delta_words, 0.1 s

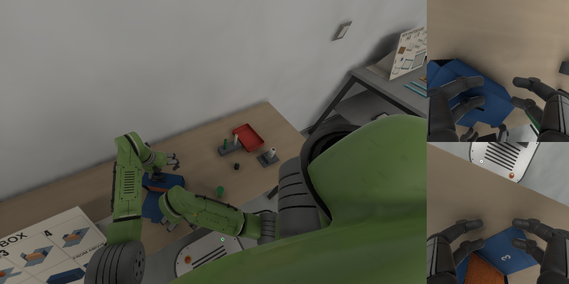R -143 743 140, -13 99 6, -65 -4 -76, 43, tips 18 -30 131, 18 30 131, -18 30 130, -18 -31 131. L -200 673 310, 23 96 13, 85 -27 46, 43, tips 18 30 131, 18 -30 130, -18 -29 130, -18 30 130. Base. Camera 756, 0 83 56, 100 0 0

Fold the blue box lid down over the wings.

R left 13 up 1 away 4 tipnear 3 cw 15 tipleft 3 close 1i500500500m500500500r500500500 L right 1 down 5 tipaway 0 open 1i500500500m500496503r500500500 B500500500
